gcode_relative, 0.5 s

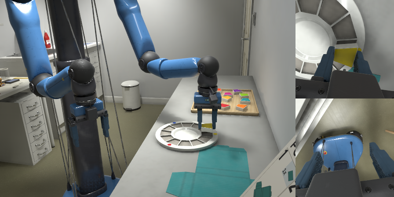R 439 -142 87, 0 0 -100, 0 -100 0, 94. L 564 266 52, 0 0 -100, 70 71 -1, 40. Camera 1193 -393 474, -80 51 -32, 55 83 -6

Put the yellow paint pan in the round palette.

T2 G91 G1 X1.3 Y-0.9 Z-9.4 A0.0 B0.0 C0.0 S35.0
